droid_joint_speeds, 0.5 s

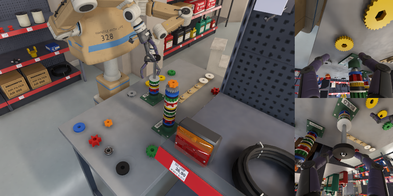R joints 128 0 -98 105 -66 4 80, 395 22 288, 43 25 -87, -50 87 0, 52, tips 0 -35 146, 0 34 146. L joints 86 33 -115 140 -48 -44 35, 273 112 56, 28 -41 -87, 81 58 -1, 74, tips 0 46 146, 0 -45 147. Torso joints 580. Base. Camera 987 -646 754, -53 55 -65, 71 70 1

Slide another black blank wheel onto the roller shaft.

[-0.05, -0.01, -0.02, 0.02, 0.01, -0.06, 0.02, 0.70, 0.000, 0.000, 0.000, 0.000, 0.000, 0.000, 0.00, 0.00, 0.00, 0.00, 0.00, 0.00, 0.00, 0.41, 0.000, 0.000, 0.000, 0.000, 0.000, 0.000, 0.000, 0.000, 0.000, 0.000]
